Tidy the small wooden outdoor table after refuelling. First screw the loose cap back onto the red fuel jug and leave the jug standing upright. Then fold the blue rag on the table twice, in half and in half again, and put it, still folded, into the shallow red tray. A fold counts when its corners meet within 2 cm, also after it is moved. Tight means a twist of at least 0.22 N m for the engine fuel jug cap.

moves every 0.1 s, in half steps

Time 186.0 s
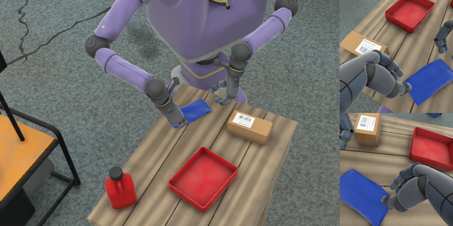C549 R486809517500586551554543428020t527516606i526551607m507551607e416753559 L525801536443578526469450581019t527484606i526448607m507448607e593751600

R510496518488468492500 L534456526497506500500e559470501
R510496518488466492500 L535464525493512501500e555480507
R510496518488468492500 L536472522490518501500
R510498518488468492500 L536478519487522501500
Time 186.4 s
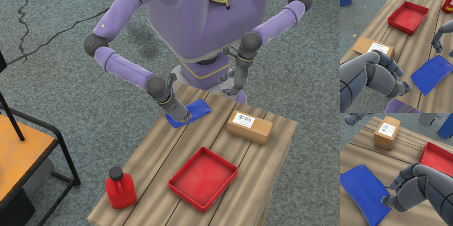C549 R488809520494590542573533440020t527516606i526551607m507551607e415752560 L532794540446580527478455587019t527484606i526448607m507448607e605746602

R509496516488468492500 L536478519484522501500
R509496516486468491500 L539480519486522499500
R509496519486468491500 L541482519486522499500
R509496519488468492500 L541484519486522499500
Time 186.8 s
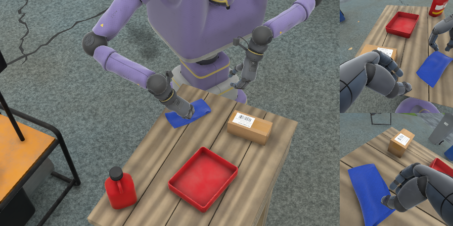C549 R490809523491595531588522458020t527516606i526551607m507551607e414751560 L541791544451583527493466594019t527484606i526448607m507448607e616745606

R507498517488466492500 L540486521487522501500
R509498516488466492500 L543488521486520502500
R509496516488468492500 L544490520486520502500
R510496518488468492500 L547494523487522504500
